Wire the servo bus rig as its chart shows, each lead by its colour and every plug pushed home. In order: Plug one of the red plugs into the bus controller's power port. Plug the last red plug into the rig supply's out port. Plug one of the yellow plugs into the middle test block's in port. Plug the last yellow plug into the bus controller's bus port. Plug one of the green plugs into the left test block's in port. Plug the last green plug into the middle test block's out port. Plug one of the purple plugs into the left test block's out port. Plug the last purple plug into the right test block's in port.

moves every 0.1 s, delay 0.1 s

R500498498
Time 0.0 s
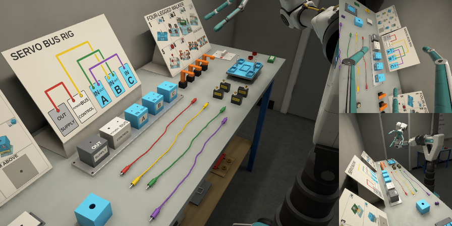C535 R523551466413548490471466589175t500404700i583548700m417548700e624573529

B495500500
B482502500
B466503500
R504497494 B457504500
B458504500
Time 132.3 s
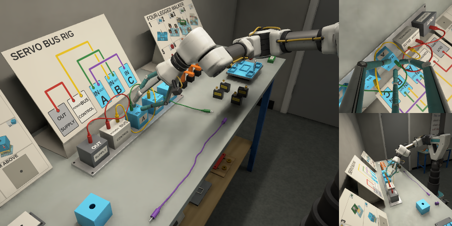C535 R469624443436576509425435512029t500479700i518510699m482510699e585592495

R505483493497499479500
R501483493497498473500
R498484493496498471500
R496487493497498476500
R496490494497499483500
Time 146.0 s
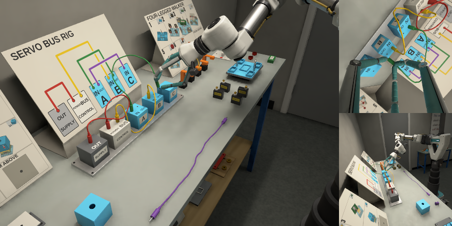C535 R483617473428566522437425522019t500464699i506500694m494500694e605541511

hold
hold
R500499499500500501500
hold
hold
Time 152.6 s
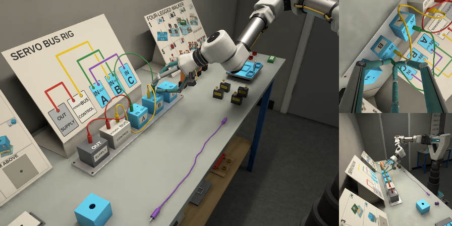C535 R481623473425563523441422520011t500478699i506502694m494502694e603552512

R504513498
R504514498
R503513499
R501509499
R500504500499500498500
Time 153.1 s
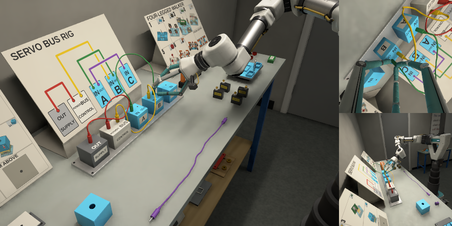C535 R482626472425562523441422519013t500478699i506506694m494506694e603553512

R498500500
R497497501
R496496501
R497496500
hold
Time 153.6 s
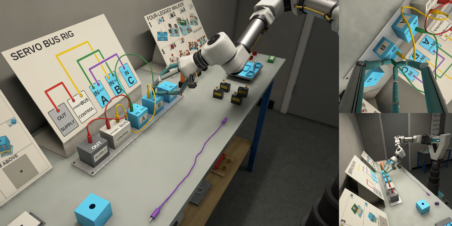C535 R482625473426563523440423520011t500478699i506503694m494503694e603552512

hold
R500499499
hold
hold
Ri515512507m485512507
R501499499i518514507m482514507
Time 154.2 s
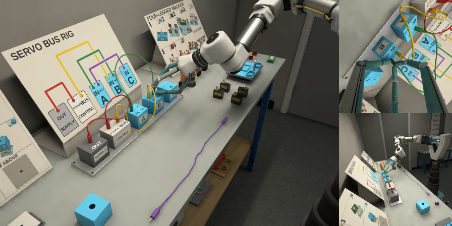C535 R481625473426564523440423520010t500478699i506501694m494501694e603552512

R505495498i520515507m479515507
R510489496i506504501m494504501
R517481493i499499499m503498499e513489504
R523476491501500499500i496497499m506496499
R529475485501500494500i496497499m504497499
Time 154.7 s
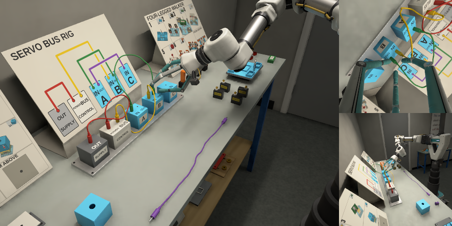C535 R485622472426564523440423520036t500478699i522513700m479513700e605550512

R535476478503499488500
R535481474509498482500e488457486
R533486473517497477500
R530491475523494475500
R528493477526491475500
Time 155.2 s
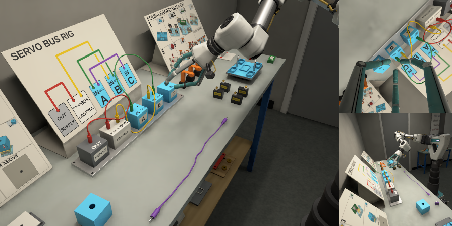C535 R498615464439574529425434510031t500478699i519511699m481511699e604537509

R528495477526488475500e463458462
R527497478525487475500e465460460
R526498478522487473500
R525500480520488471500
R524501480517488469500
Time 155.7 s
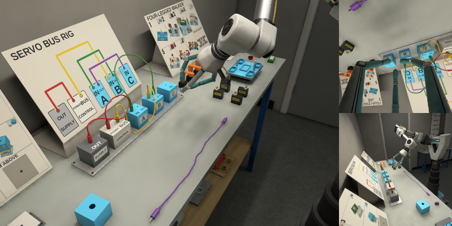C535 R511615456460579546408466478031t500478699i519511699m481511699e588520494

R523502480515489468500
R523503481513489467500
R523504481512489466500
R522506482510489466500
R521508483508490465500
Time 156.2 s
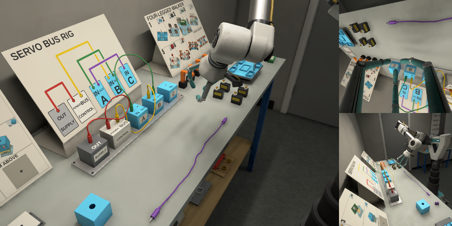C535 R523618450488580558409515461031t500478699i519511699m481511699e576513477

R519509485506490465500
R519510486505490464500
R518512486503490464500e474519475
R519514487501491464500
R519519488499492464500e476525477
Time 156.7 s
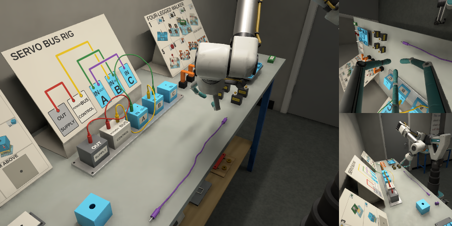C535 R534622445518574564434558451031t500478699i519511699m481511699e564517465

R521525490498492466500e477523473
R521534493498494474500e479525476
R520541496499496483500
R516538499
R511529502
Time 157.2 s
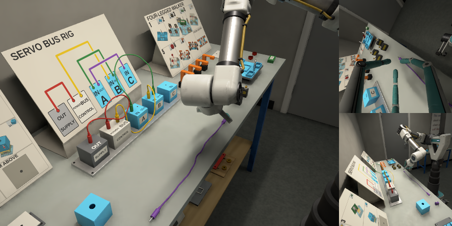C535 R544634442539565566465576446031t500478699i519511699m481511699e555527456

hold
R503507500
hold
hold
hold
